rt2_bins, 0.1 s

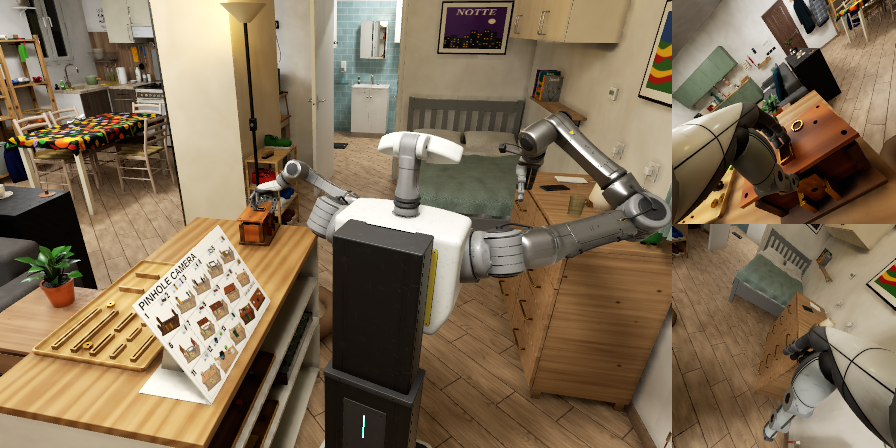R 546 -238 327, 0 0 -100, 100 0 0, 104, tips 9 -10 133, 25 112 135, 7 113 135, -11 113 131. L 433 717 127, -10 20 -98, 33 -92 -22, 48, tips 13 -17 134, 26 -81 136, 7 -81 136, -11 -47 60. Base. Camera -877 -262 808, 81 40 -42, 44 -90 0

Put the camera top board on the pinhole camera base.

0 128 128 128 128 128 128 0 128 128 128 128 128 128 128 128 128 128 128 128 128 128 127 128 128 128 171 128 128 128 128 128 128 128 128 128 128 128 128 128 128 128
